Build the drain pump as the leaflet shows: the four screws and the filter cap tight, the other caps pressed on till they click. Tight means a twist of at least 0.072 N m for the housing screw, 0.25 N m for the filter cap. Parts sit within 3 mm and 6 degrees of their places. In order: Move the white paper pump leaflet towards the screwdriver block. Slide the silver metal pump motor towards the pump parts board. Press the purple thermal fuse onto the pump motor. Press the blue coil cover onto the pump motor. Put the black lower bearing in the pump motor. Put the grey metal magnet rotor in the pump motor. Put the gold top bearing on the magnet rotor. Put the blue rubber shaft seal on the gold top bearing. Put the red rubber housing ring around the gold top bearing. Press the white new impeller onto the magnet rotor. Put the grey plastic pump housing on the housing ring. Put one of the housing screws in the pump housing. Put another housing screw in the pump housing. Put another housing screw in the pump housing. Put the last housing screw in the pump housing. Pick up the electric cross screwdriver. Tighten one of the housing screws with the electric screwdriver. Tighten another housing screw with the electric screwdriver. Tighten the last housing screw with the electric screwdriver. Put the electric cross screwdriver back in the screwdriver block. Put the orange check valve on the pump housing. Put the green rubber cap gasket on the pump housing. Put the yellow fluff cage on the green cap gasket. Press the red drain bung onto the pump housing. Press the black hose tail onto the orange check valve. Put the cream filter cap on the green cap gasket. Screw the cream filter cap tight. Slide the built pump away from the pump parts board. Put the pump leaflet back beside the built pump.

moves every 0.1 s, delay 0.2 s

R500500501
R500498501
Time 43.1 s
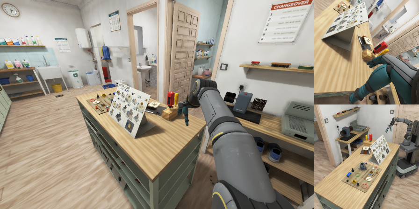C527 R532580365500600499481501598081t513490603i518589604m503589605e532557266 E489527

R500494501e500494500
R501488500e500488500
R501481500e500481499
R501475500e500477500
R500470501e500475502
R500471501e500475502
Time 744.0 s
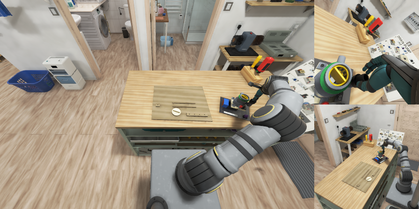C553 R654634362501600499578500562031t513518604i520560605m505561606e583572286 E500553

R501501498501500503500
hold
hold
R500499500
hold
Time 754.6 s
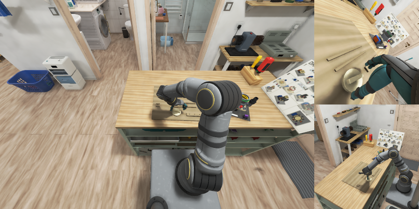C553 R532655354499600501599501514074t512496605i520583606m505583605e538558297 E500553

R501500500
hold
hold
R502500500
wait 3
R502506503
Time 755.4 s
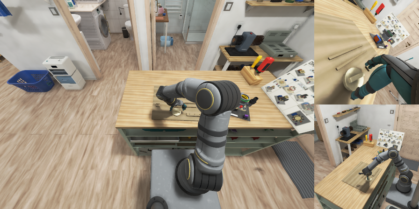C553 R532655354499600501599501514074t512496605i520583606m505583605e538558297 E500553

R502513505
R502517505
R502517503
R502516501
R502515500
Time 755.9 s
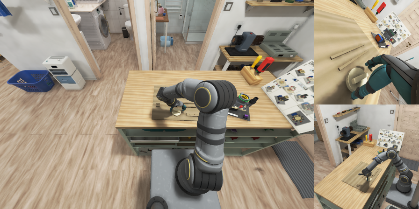C553 R532660355499600501599501514074t512496605i520583606m505583605e538560300 E500553

R501510500
hold
hold
hold
R500500500t500501500i500498500m500497500
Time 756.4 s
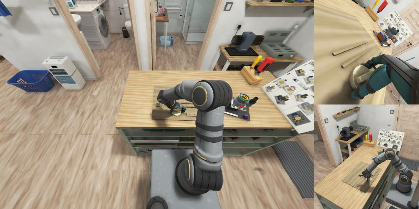C553 R533664355499600501599501514074t512496605i520583606m505583605e538562303 E500553

R499501500t500504500i500496500m500495500
Rm500495500
R500500500i500497499m500495500
R501498500t500503499i500497499m500495500
R501495500t500503500i500496500m500495500
R501492500t500504500i500494500m500495500
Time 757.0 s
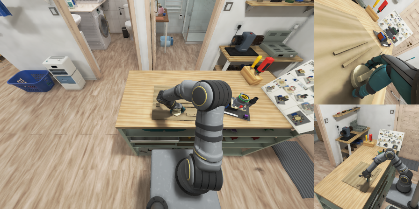C553 R532665355499600501599501514064t512500605i520577605m505576605e538563303 E500553

R500488500t500501500i500494500m500499500
R500483501t501500500i500495500m500501500
R501480502t500505500i500499500m500498500e505493491
R501479501t501513500i499496500m500495499
R502482500t501519500i499493500m500492499
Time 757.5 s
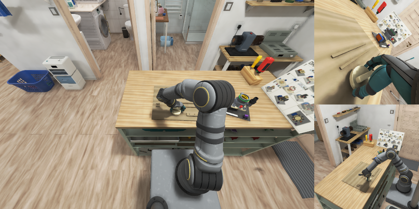C553 R532660355499600501599501514060t513501604i520572605m505574605e538561301 E500553

R501488500i499492500m500492499
Rt500518499i499490500m500490499
hold
hold
R508492501m500491499
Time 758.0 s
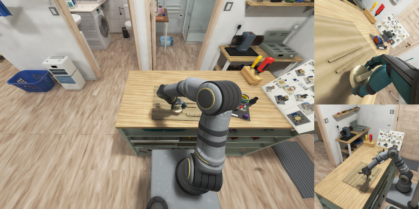C553 R532654356499600501599501514056t513504605i520572605m505572605e539558298 E500553

R518483502
R533478502500498500500
R545477503500495500500
R553479504500490501500
R558480505500486500500
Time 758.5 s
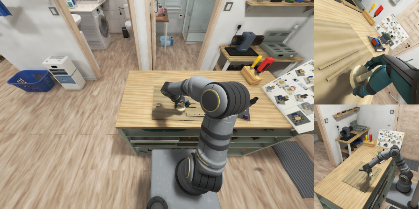C553 R540649356499600501599501516056t512504605i520572605m505572605e540556294 E500553

R561482505500485500500
R564483505501486500500
R565485505501487500500
R565485506501488500500
R564485506500488500500
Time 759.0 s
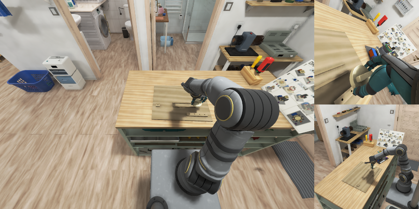C553 R566641359497600500594502535056t512504605i520572605m505572605e544551283 E500553

R564485506500489500500
R563485506501489500500
R563484506501488500500e524505500
R564483507501488499500e529508501
R565482507501488499500
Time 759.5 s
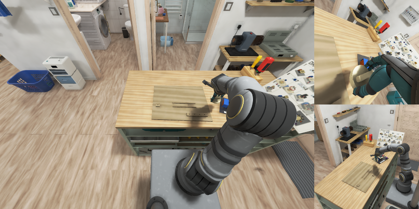C553 R594634361497600500586503551056t512504605i520572605m505572605e550551280 E500553

R564483507501487500500
R562484507501486500500
R557488506500485500500
R551492504501486499500
R546500503501490500500
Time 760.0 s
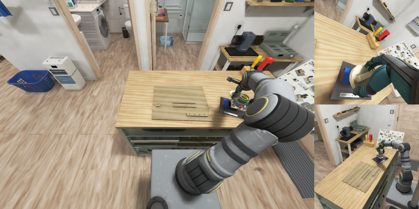C553 R620627364496600500576503565056t512504605i520572605m505572605e565556281 E500553

R541506502
R530514502
R518519502500500499500
R508515501
hold
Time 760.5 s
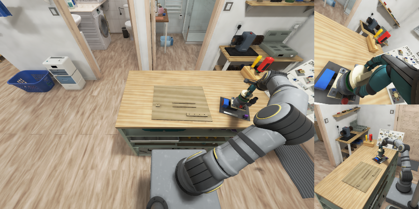C553 R641629366496600501566502575056t512504605i520572605m505572605e579567283 E500553

hold
hold
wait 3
R498499501
hold
hold
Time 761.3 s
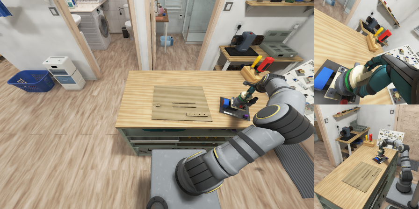C553 R642632366497600501566502575056t512504605i520572605m505572605e581568284 E500553

hold
R499502501
R499504501499500501500
R499505501
R499504500
R499503500
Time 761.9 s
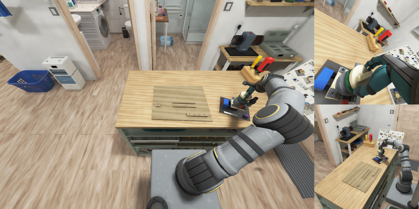C553 R642632366497600500566502575056t512504605i520572605m505572605e581568284 E500553

R499503500
R499503500
Rt502518499
hold
hold
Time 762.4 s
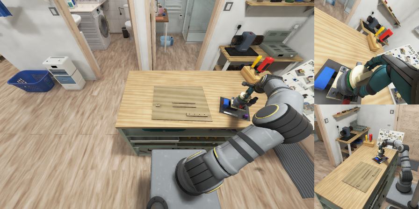C553 R641633367496600500566502575056t512504605i520572605m505572605e581569284 E500553

Rt501509500i499495500m500496500
Rt499500500i500499500m500499500
Rt500499500i500501500m500501500
Rt500499500i500502500m500502500
Rt500498500i500502500m500502500
Rt500497500i500502500m500502500
Rt500493500i500508500m500509500
Rt500495500
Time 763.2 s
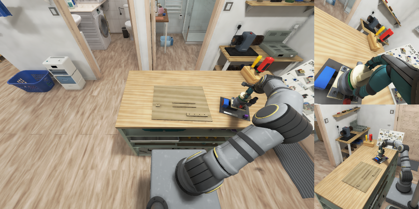C553 R641634366496600500566503575061t512501604i520575605m505575605e581569284 E500553

Rt501497500
hold
R500495501
R500487501
R500478501
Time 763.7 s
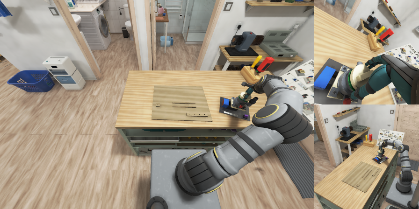C553 R641634366496600500566503575075t513495605i521582605m505583605e581569284 E500553

R500470500e499496495
R500473500
R501482500
hold
hold
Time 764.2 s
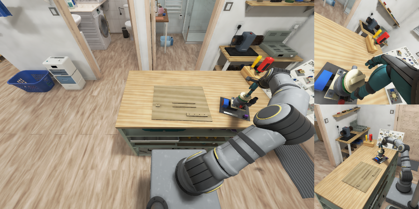C553 R641624367496600500566503575075t513495605i520583605m505583605e580568283 E500553

hold
Ri500501500
Rt514507501i500507498m500503500
Rt539531496i501520492m500512499
Rt548554481i501528484m499529493
Rt530569466i501526482m499535486
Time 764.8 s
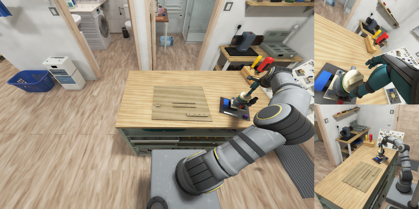C553 R642623366496600500566503575076t516496605i521585605m505584605e580568283 E500553

Rt498564462m499527486
Rt483542474m499515489
Rt487517490i500505495
Rt497501501i497494505m499495503
Rt496489508i493469520m499466516
